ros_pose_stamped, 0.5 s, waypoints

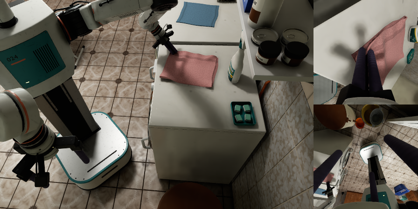R 591 -97 1212, 0 0 -100, 41 -91 0, 116. L 186 688 874, 52 34 -79, 70 37 62, 9. Camera 951 -16 1789, -48 33 -81, 64 77 -5
right_pose: {position: {x: 0.5907, y: -0.0968, z: 1.2115}, orientation: {x: 0.978, y: 0.209, z: -0.002, w: 0.002}}
right_gripper: {position: 0.1160}
left_pose: {position: {x: 0.1859, y: 0.6879, z: 0.8744}, orientation: {x: 0.479, y: 0.815, z: 0.293, w: 0.144}}
left_gripper: {position: 0.0087}

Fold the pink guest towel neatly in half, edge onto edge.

right_pose: {position: {x: 0.5905, y: -0.0968, z: 1.2116}, orientation: {x: 0.978, y: 0.209, z: -0.002, w: 0.002}}
left_pose: {position: {x: 0.1852, y: 0.6851, z: 0.8826}, orientation: {x: 0.479, y: 0.815, z: 0.292, w: 0.145}}
left_gripper: {position: 0.0043}
